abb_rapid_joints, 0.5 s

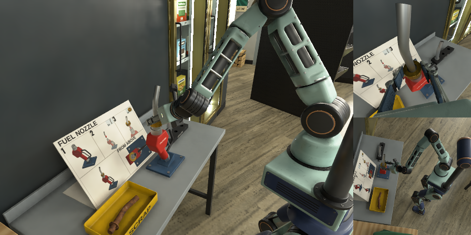R joints -7 33 49 124 73 -63 134, 516 272 281, 81 -7 -58, -8 -100 0, 54. Torso joints 379. Camera -152 719 720, 68 -56 -47, -64 -77 0
MoveAbsJ [-6.8,33.0,49.2,124.4,73.4,-62.8,133.8], vmax, fine, tool0;
g_MoveTo 54.0;
Set_torso [379.4];

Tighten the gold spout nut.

MoveAbsJ [-9.1,34.4,48.7,121.9,76.9,-66.2,133.9], vmax, fine, tool0;
g_MoveTo 39.6;
